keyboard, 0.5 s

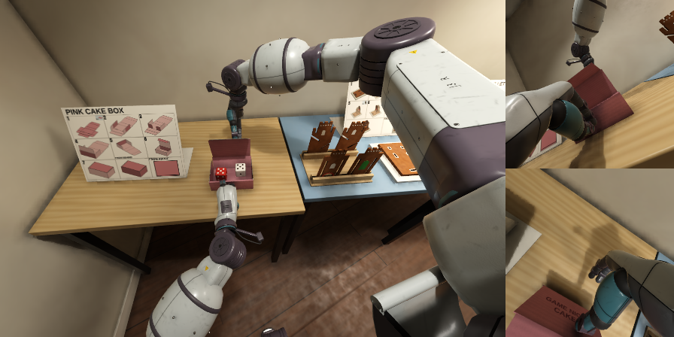R -75 525 625, 3 80 -60, -5 60 80, 90, tips 21 3 153, 30 113 155, 6 113 154. L -94 609 405, -14 67 73, 13 74 -66, 0, tips 20 -55 152, 31 -65 155, 6 -64 154. Base. Camera 642, 0 76 65, 100 0 0

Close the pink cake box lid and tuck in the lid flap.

R> d2 f11 s65 i2 z2 L> thumb 0 -2 -1 index -1 1 -1 middle 0 1 -1
